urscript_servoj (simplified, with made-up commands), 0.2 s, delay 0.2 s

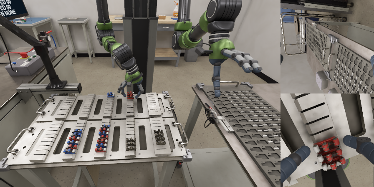R joints -21 -11 109 25 -78 123, 390 -78 47, 0 -16 -99, -25 -96 15, 69, tips 0 -34 145, 12 31 147, -12 74 147. L joints 0 14 113 0 -105 0, 671 221 303, 88 0 -47, -47 0 -88, 126, tips 0 75 145, 12 -74 147, -12 -74 147. Torso joints 694. Base. Camera 987 -71 512, -79 6 -61, 6 100 2
right: servoj([-0.3608, -0.1878, 1.8956, 0.4286, -1.3674, 2.1533])
right: rq_move(115)
right: set_thumb([0.000, -0.034, 0.145])
right: set_index([0.012, 0.031, 0.147])
right: set_middle([-0.012, 0.074, 0.147])
left: servoj([0.0009, 0.2514, 1.9770, 0.0033, -1.8409, 0.0032])
left: rq_move(0)
left: set_thumb([0.000, 0.075, 0.145])
left: set_index([0.012, -0.074, 0.147])
left: set_middle([-0.012, -0.074, 0.147])
set_torso([0.694])
set_base([0.000, 0.000, 0.0000])

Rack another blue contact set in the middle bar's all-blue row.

right: servoj([-0.3798, -0.1597, 1.9811, 0.3917, -1.5180, 2.1026])
set_base([0.000, 0.000, 0.0001])
